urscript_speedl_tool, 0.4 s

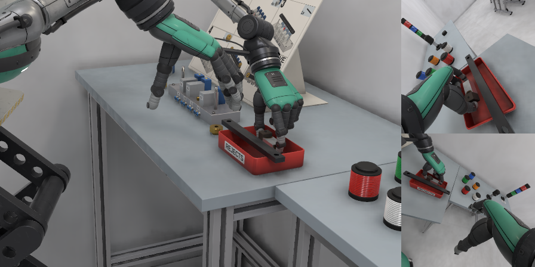R -5 280 851, 0 100 0, 98 0 18, 96, tips 15 -12 123, 21 106 124, 4 106 125, -13 107 122, -28 104 102. L 144 436 1086, 0 100 0, -42 0 91, 38, tips 15 -11 124, 15 -83 125, 6 -45 63, -10 -42 56, -22 -42 51. Camera 466, 1 36 93, 100 -2 0

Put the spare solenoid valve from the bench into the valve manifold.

speedl(in_tool([0.000, 0.000, 0.000, 0.00, 0.00, 0.00]), a=5) # right
rq_move(0) # right
set_thumb([0.000, 0.000, 0.000]) # right
set_index([0.000, 0.000, 0.000]) # right
set_middle([0.000, 0.000, 0.000]) # right
set_ring([0.000, 0.000, 0.000]) # right
set_little([0.000, 0.000, 0.000]) # right
speedl(in_tool([0.000, 0.000, 0.000, 0.00, 0.00, 0.00]), a=5) # left
rq_move(125) # left
set_thumb([0.000, 0.017, 0.000]) # left
set_index([0.000, -0.018, 0.000]) # left
set_middle([0.000, 0.004, 0.026]) # left
set_ring([0.001, 0.006, 0.016]) # left
set_little([0.000, 0.002, 0.014]) # left
